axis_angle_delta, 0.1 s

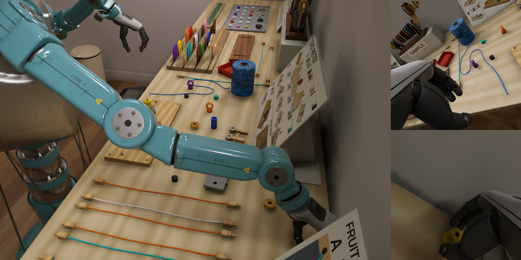R 492 -715 26, 0 0 -100, 58 -81 1, 35, tips 15 22 124, 21 72 125, 4 72 125. L 425 188 163, 0 -1 -100, -96 29 0, 32, tips 15 -23 124, 22 -70 125, 4 -71 125. Base. Camera 79 -971 643, 37 72 -59, 88 -47 -1

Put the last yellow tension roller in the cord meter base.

right position: 0.0 0.0 0.0; gripper: 3.3; thumb: 0.0 0.2 0.0; index: 0.0 -0.2 0.0; middle: 0.0 -0.2 0.0
left position: 0.0 0.0 0.0; gripper: 3.2; thumb: 0.0 0.0 0.0; index: 0.0 0.0 0.0; middle: 0.0 0.0 0.0
base: 0.0 0.0 0.0
